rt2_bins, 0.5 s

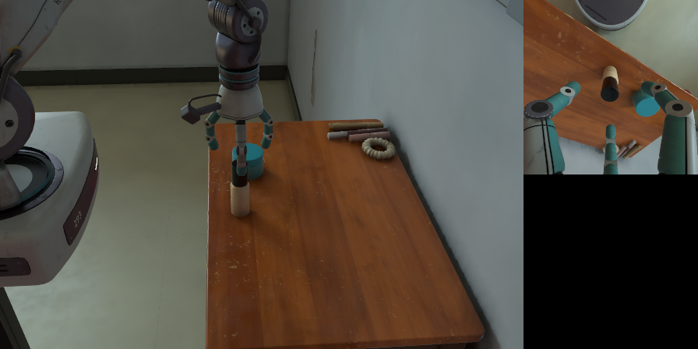R 352 203 146, 0 0 -100, 0 100 0, 84, tips 0 -49 123, 42 24 124, -42 24 124. Camera 329 -499 627, 7 80 -60, 100 -7 1

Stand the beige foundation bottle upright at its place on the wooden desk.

0 127 128 115 128 128 128 112 128 134 128 121 124 128 135 124 128
